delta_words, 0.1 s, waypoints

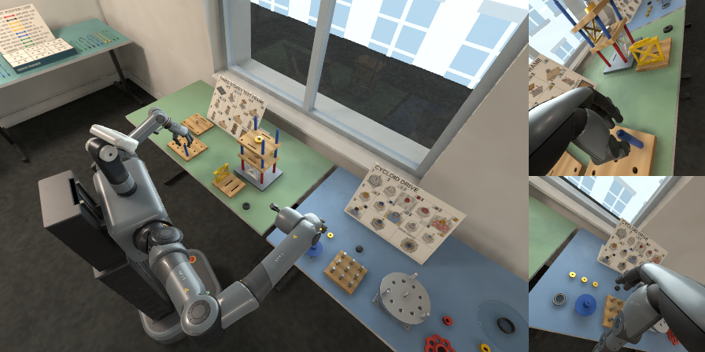R 177 902 472, 0 100 0, 85 0 52, 96, tips 17 -13 122, 29 106 123, 6 107 125, -18 107 121. L -422 1089 1108, 0 100 0, -100 0 -5, 31, tips 17 -23 124, 26 -71 125, 6 -71 124, -13 -40 66. Base. Camera 1207, 2 78 63, 100 -3 0

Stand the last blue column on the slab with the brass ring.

R right 1 L right 1 down 26 away 1 tipaway 0 close 8t500496500i500505500m500504500r500500499 B500500500
